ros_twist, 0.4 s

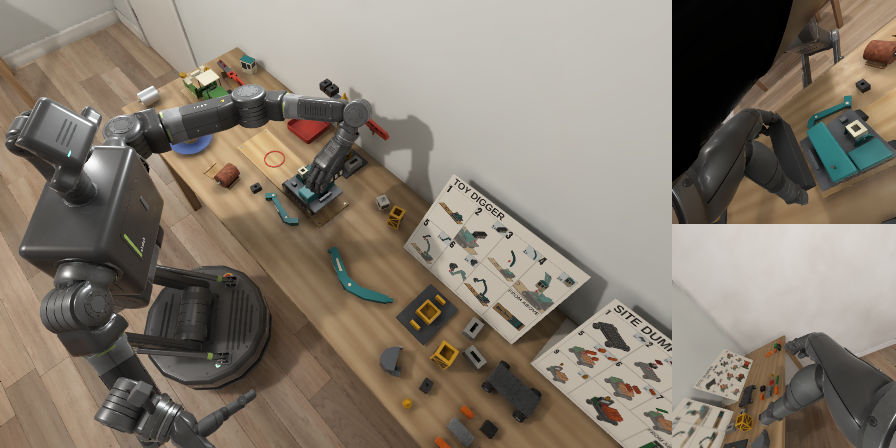R 412 -456 387, 90 27 -33, 31 -95 8, 96, tips 15 -12 123, 21 106 124, 4 106 125, -13 107 122, -28 104 102. L 539 226 193, 0 0 -100, 76 65 0, 96, tips 15 16 121, 22 -114 121, 5 -111 124, -13 -103 122, -28 -100 105. Base. Camera 544 -479 1138, 2 49 -87, 100 -3 0

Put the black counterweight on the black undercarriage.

right_twist: {linear: {x: 0.096, y: 0.106, z: 0.006}, angular: {x: -0.67, y: -0.03, z: 0.19}}
right_gripper: {position: 0.096}
right_thumb: {thumb_x: 0.000, thumb_y: 0.000, thumb_z: 0.000}
right_index: {index_x: 0.000, index_y: 0.000, index_z: 0.000}
right_middle: {middle_x: 0.000, middle_y: 0.000, middle_z: 0.000}
right_ring: {ring_x: 0.000, ring_y: 0.000, ring_z: 0.000}
right_little: {little_x: 0.000, little_y: 0.000, little_z: 0.000}
left_twist: {linear: {x: -0.003, y: -0.004, z: 0.116}, angular: {x: 0.01, y: -0.01, z: 0.00}}
left_gripper: {position: 0.096}
left_thumb: {thumb_x: 0.000, thumb_y: 0.000, thumb_z: 0.000}
left_index: {index_x: 0.000, index_y: 0.000, index_z: 0.000}
left_middle: {middle_x: 0.000, middle_y: 0.000, middle_z: 0.000}
left_ring: {ring_x: 0.000, ring_y: 0.000, ring_z: 0.000}
left_little: {little_x: 0.000, little_y: 0.000, little_z: 0.000}
cmd_vel: {linear: {x: 0.000, y: 0.000}, angular: {z: 0.000}}
